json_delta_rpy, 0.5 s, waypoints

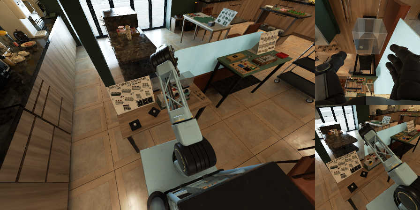R 932 -322 201, 4 -42 -91, 99 11 -1, 121, tips 0 -74 176, 30 71 179, 0 71 178, -30 71 178. Base. Camera 11 181 938, 57 -18 -80, -30 -96 0

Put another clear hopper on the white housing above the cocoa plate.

{"arm": {"position": {"x": 7.1, "y": 0.8, "z": -13.4}, "rotation": {"roll": 0.2, "pitch": -0.3, "yaw": 0.1}, "thumb": {"thumb_x": 0.0, "thumb_y": -0.4, "thumb_z": -0.1}, "index": {"index_x": 0.0, "index_y": 0.4, "index_z": -0.1}, "middle": {"middle_x": 0.0, "middle_y": 0.4, "middle_z": -0.1}, "ring": {"ring_x": 0.0, "ring_y": 0.4, "ring_z": -0.1}}}
